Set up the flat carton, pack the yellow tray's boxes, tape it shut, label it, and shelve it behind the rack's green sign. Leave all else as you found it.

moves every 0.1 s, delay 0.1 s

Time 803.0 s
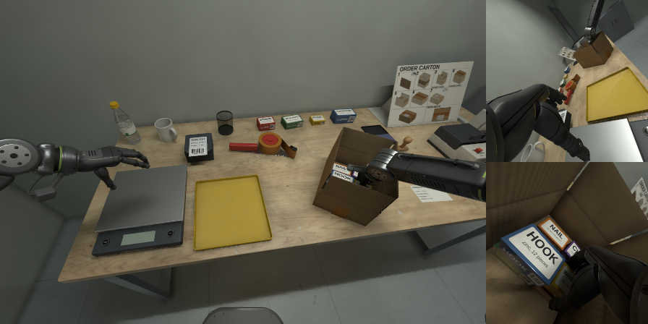C548 R610647350501598480546517587059t513503604i518574606m503575605r489575602l477577591e618557278 L427600327521597515421526444080t512510603i518411604m503410605r490410602l477412586e374564239 E500549

R502474499
R501465499e506484493
R501456499
R501449499
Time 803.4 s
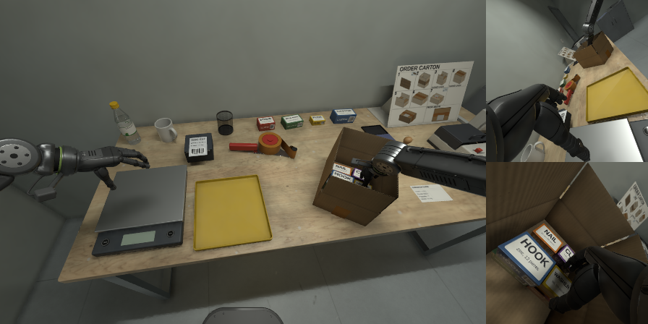C548 R610637351501598480546517587059t513503604i518574606m503575605r489575602l477577591e620553275 L427600327521597515421526444080t513510603i518411604m503410605r490410602l477412586e374564239 E500549

R501443499
R500438498
R500438498501500499500
R499441500503500499500
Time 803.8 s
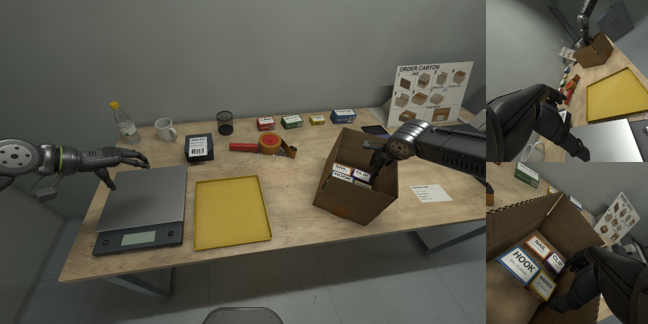C548 R610618351501598481546516587059t513503604i518574606m503575605r489575602l477577591e623548270 L427600327521597515421526444080t512510603i518411604m503410605r490410602l477412586e374564239 E500549

R500448510508500498500e502486494
R502454521512500498500
R504465527513500498500
R505476526511500498500
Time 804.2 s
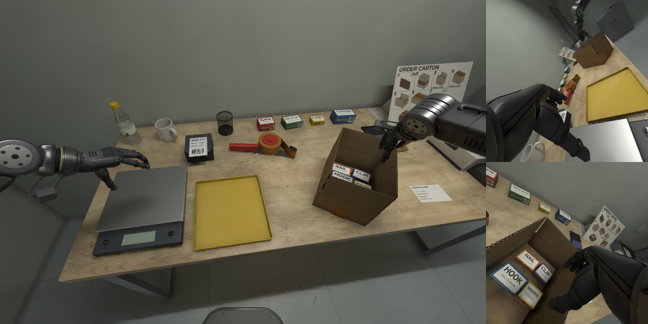C548 R611603356503600491546506589059t513503604i518574606m503575605r489575602l477577591e624544268 L427601327521597515421526444080t512510603i518411604m503410605r490410602l477412586e374564240 E500549

R504486518
hold
R501497502
hold
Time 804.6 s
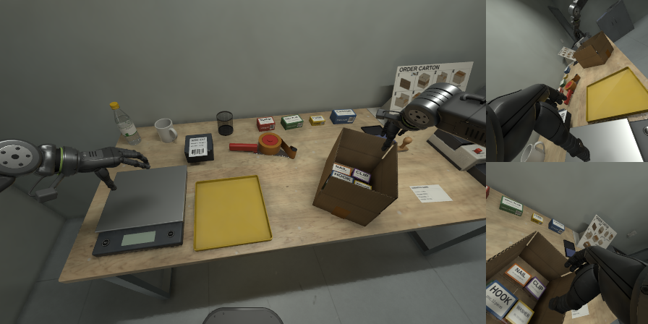C548 R612599361505600497546500589059t513503604i518574606m503575605r489575602l477577591e623543270 L427601327521597515421526444080t512510603i518411604m503410605r490410602l477412586e374564239 E500549

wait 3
Ri500501500
Rt500495500i500507498m500503499r500501500
Rt500484497i500519494m500513497r500508499l500503499
Rt499473492i500525491m500525493r500516497l499512494
Rt499473487i500525489m500530487r500526491l499519489
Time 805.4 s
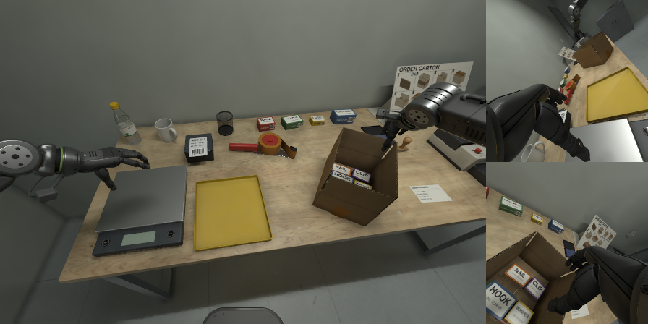C548 R612599361505600497546500589077t513494604i518586602m503582604r489579602l477578591e623543270 L427601327521597515421526444080t513510603i518411604m503410605r490410602l477412586e374564239 E500549

Rt498480487i500519489r500526489l498523483
Rt500489490m500513491l498520482
Rt501495495r500510494
Rt501498498r500505496l499505494
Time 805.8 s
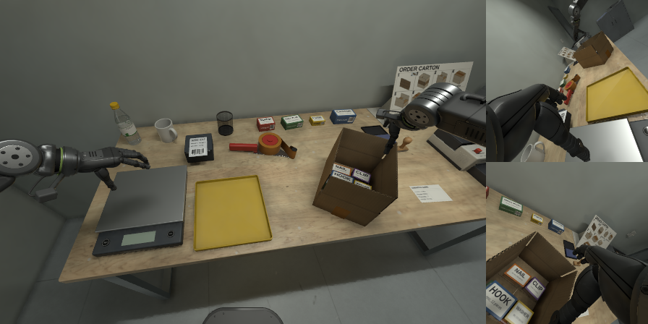C548 R612599361505600497546500589081t512470590i518609591m503609591r489607591l475603573e623543270 L427601327521597515421526444080t512510603i518411604m503410605r490410602l477412586e374564239 E500549

Rr500503497
hold
R498499499 B500499499
R496499500 B501498498
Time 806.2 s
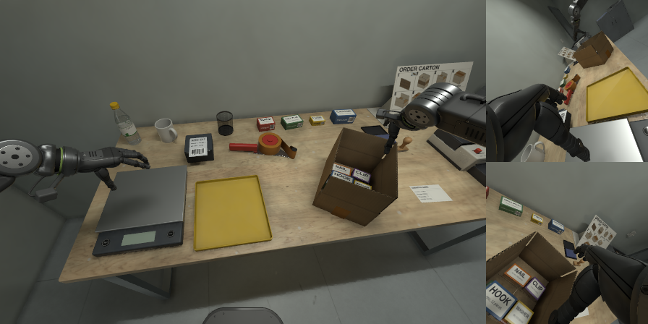C548 R612599361505600497546500589081t512469589i518610590m503610590r489611588l474605569e623543270 L427601327521597515421526444080t512510603i518411604m503410605r490410602l477412586e374564239 E500549

R493500500500499500500 B501497497
R490500501 B502496495
R487500502500498500500 B502494494
R484499502501498500500 B502493493
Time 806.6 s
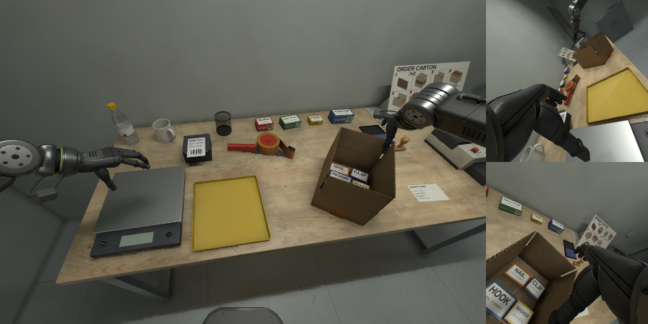C548 R609599362505600497545500589081t512469589i518610590m503610590r489611588l474605569e623543271 L427601327521597515421526444080t512510603i518411604m503410605r490410602l477412586e374564240 E500549

R482500503501498500500 B503492492
R479499502500498500500 B503492491
R475500503500497500500 B504491490
R472500504500497500500e491495514 B504489488
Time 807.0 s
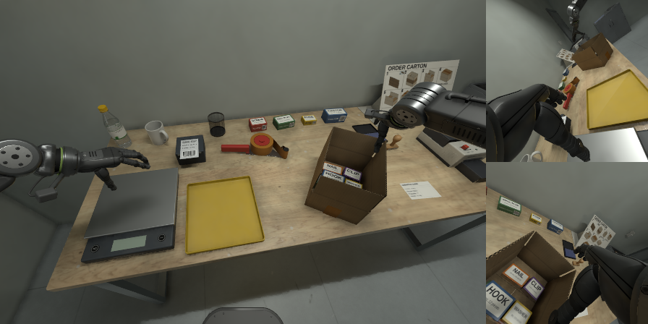C548 R603599363505600498543500590081t512469589i518610590m503610590r489611588l474605569e621543274 L427601327521597515421526444080t512510603i518411604m503410605r490410602l477412586e374564240 E500549

R470499504500497500500 B504488487
R469499504500497501500 B504487487
R467499503500496501500 B505487486
R464500503500496501500 B505486485
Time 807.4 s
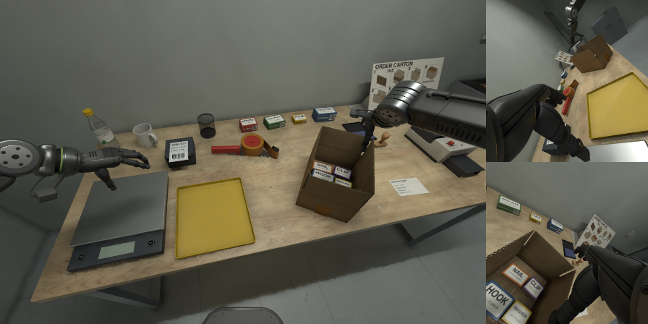C548 R593599365505600498540500592081t512469589i518610590m503610590r489611588l474605569e619541278 L427601327521597515421526444080t513510603i518411604m503410605r490410602l477412586e375564240 E500549

R462500504500496500500 B505486484
R460500504500496500500e484495519 B505485484
R459499503500496500500 B506484483
R459499502500496500500 B506484483
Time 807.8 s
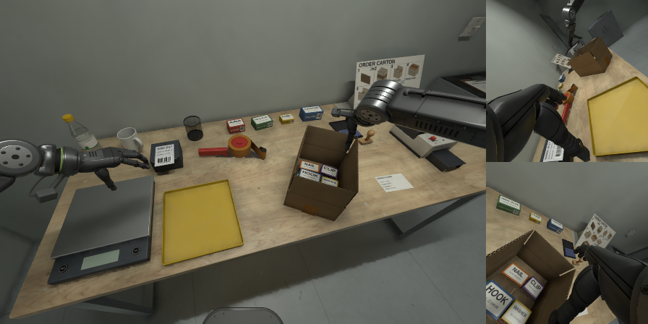C548 R581599366505600498536500593081t512469589i518610590m503610590r489611588l474605569e614540284 L427601327521597515421526444080t513510603i518411604m503410605r490410602l477412586e375564240 E500549

R459499502500495500500 B506484483
R458500501500495500500 B505483482
R456499501500495501500e478495520 B506483482
R456499500500495501500 B506484482
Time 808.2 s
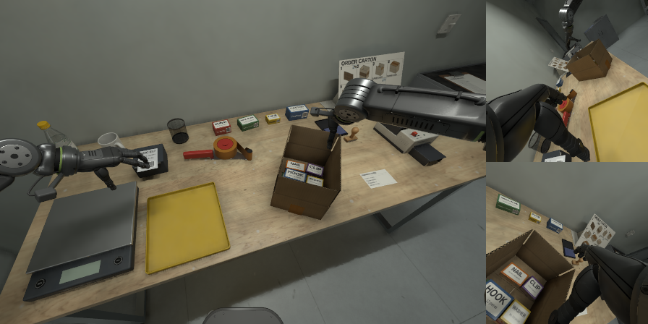C548 R567599367505600498531500595081t512469589i518610590m503610590r489611588l474605569e608539290 L427601327521597515421526444080t512510603i518411604m503410605r490410602l477412586e375564240 E500549

R456499500500496501500 B506484482
R456500499500496500500 B505483483
R458499498501496500500 B506484483
R459499498501495500500 B506484483
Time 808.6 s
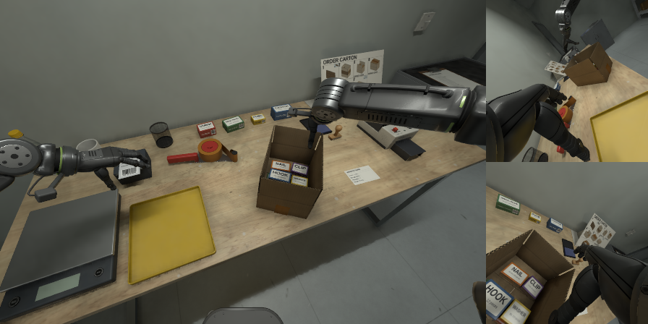C548 R552599367505600498526500596081t512469589i518610590m503610590r489611588l474605569e601538296 L427601327521597515421526444080t512510603i518411604m503410605r490410602l477412586e375564240 E500549

R460499498500495500500e475498516 B505485483
R461500498500496500500 B505485484
R462499496500496501500 B505486485
R463499496500496501500 B505486486
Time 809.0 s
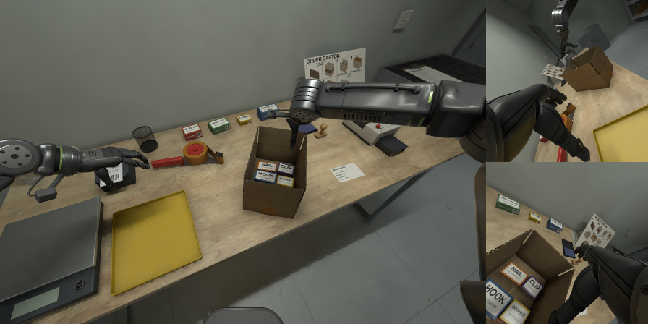C548 R538599367506600499521500598081t512469589i518610590m503610590r489611588l474605569e592538302 L427601327521597515421526444080t513510603i518411604m503410605r490410602l477412586e375564240 E500549

R466499496500496501500 B505487486
R468500496500497500500e477498510 B504488487
R471500496500497500500 B504489488
R473499496500497500500 B504490489
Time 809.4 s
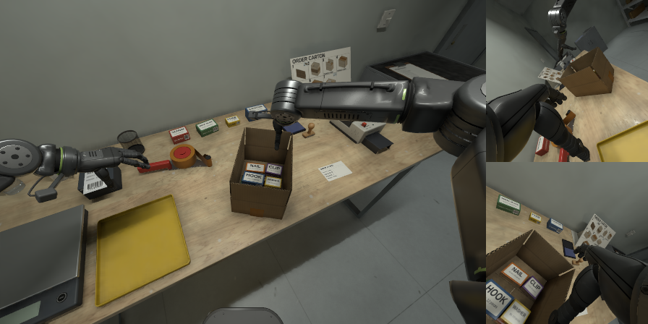C548 R527599366505600499517500598081t512469589i518610590m503610590r489611588l474605569e585537305 L427601327521597515421526444080t512510603i518411604m503410605r490410602l477412586e374564240 E500549

R475499495 B503491490
R478500496500498500500 B503492491
R481499496501498500500 B503492492
R484499497 B502494494
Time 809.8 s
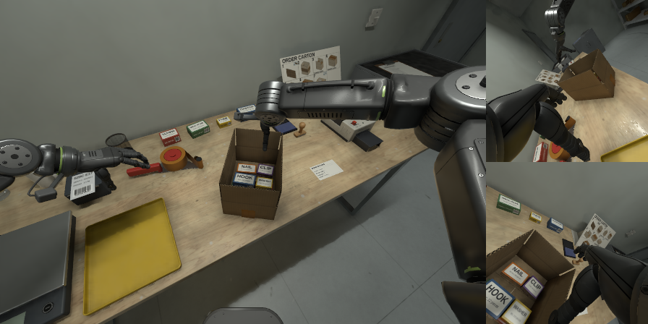C548 R519599365506600499515500599081t512469589i518610590m503610590r489611588l474605569e579538307 L427601327521597515421526444080t512510603i518411604m503410605r490410602l477412586e375564240 E500549

R488499497500498501500 B501495495
R490499497 B501496496
R493499497 B501497497
hold
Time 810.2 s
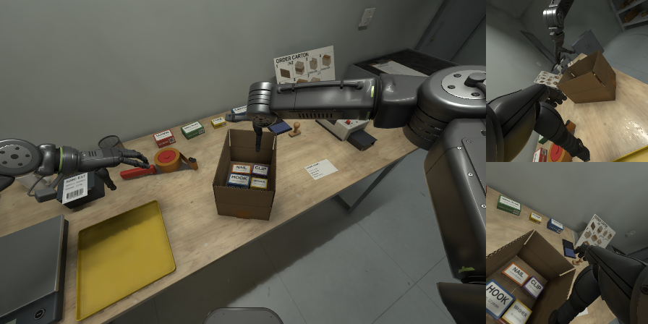C548 R514599365505600499513500599081t512469589i518610590m503610590r489611588l474605569e576538308 L427601327521597515421526444080t513510603i518411604m503410605r490410602l477412586e374564239 E500549

R499500499
hold
hold
hold
